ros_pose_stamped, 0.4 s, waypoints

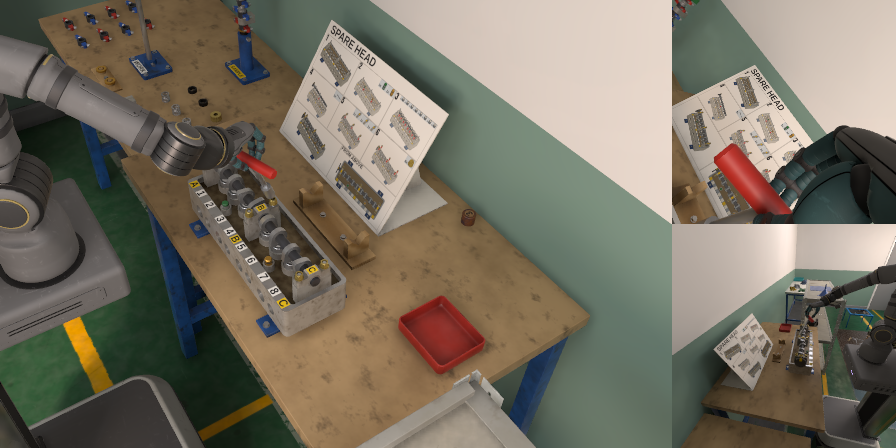R 425 -117 298, 32 13 -94, 86 38 35, 14, tips 13 24 104, 17 51 105, 4 50 106. Base. Camera 29 -981 1101, 39 58 -72, 84 -54 2
pose: {position: {x: 0.4250, y: -0.1171, z: 0.2979}, orientation: {x: 0.539, y: 0.823, z: 0.145, w: 0.102}}
gripper: {position: 0.0140}
thumb: {thumb_x: 0.0131, thumb_y: 0.0238, thumb_z: 0.1044}
index: {index_x: 0.0173, index_y: 0.0507, index_z: 0.1049}
middle: {middle_x: 0.0040, middle_y: 0.0501, middle_z: 0.1056}
base: {forward: 0.0000, left: 0.0000, turn_left: 0.000}

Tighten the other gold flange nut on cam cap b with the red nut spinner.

pose: {position: {x: 0.4271, y: -0.1165, z: 0.2924}, orientation: {x: 0.517, y: 0.840, z: 0.122, w: 0.107}}
gripper: {position: 0.0000}
thumb: {thumb_x: 0.0148, thumb_y: 0.0423, thumb_z: 0.0985}
index: {index_x: 0.0169, index_y: 0.0405, index_z: 0.1010}
middle: {middle_x: 0.0042, middle_y: 0.0425, middle_z: 0.1024}
